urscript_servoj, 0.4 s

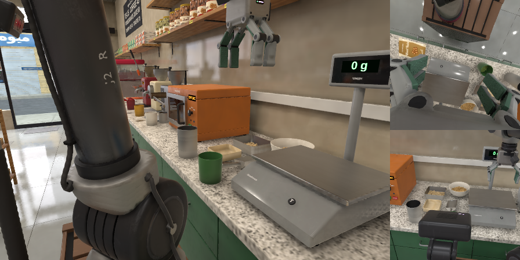R joints -35 -17 107 1 92 36, 532 27 1261, -3 0 -100, 3 100 -1, 112. Camera 215 -398 1255, 41 88 -25, 90 -43 -1
servoj([-0.6053, -0.2952, 1.8620, 0.0140, 1.6040, 0.6370])
rq_move(0)

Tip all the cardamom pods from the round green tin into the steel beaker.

servoj([-0.6033, -0.0686, 1.8027, 0.1445, 1.5508, 0.7663])
